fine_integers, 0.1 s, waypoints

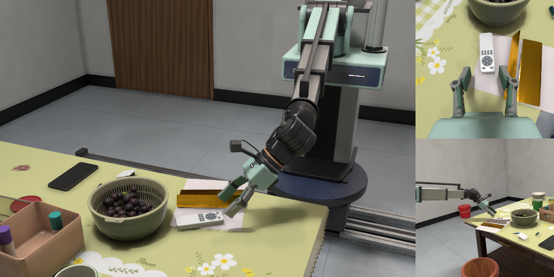R 858 -72 54, 39 -59 -71, -84 -55 0, 58. Camera 1691 247 637, -83 -36 -42, -39 92 -2
85761,-7167,5400,22910,-12410,9495,5796

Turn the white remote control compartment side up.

86076,-8757,3741,22846,-12500,9470,5799
